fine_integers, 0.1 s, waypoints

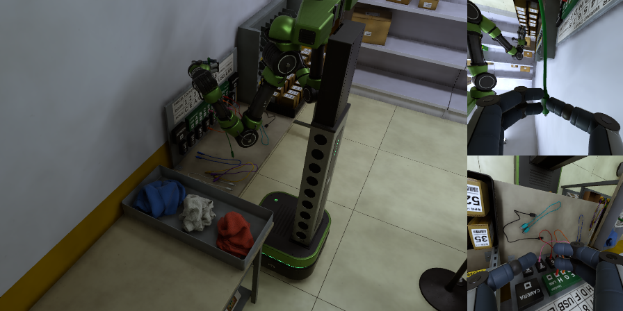R 301 -321 314, 10 46 -88, -24 87 43, 22, tips 0 -20 129, 12 19 131, -12 19 131. L 397 259 655, 17 -97 -16, 98 18 -2, 2, tips 0 10 126, 12 -10 131, -12 -9 131. Base. Camera -433 1564 1490, 35 -66 -67, -88 -48 1
30054,-32069,31392,-3193,28838,6929,2242,0,-2023,12938,1151,1936,13088,-1152,1923,13051,39653,25902,65471,11758,14280,-10166,234,0,980,12632,1151,-1003,13051,-1152,-926,13081,0,0,0

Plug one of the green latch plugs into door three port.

30008,-32132,31388,-3194,28826,6927,2294,0,-2016,12943,1151,1945,13080,-1152,2028,13142,39611,25840,65886,11856,14206,-10176,0,0,480,12432,1152,-403,12751,-1152,-226,12681,-2,8,-1
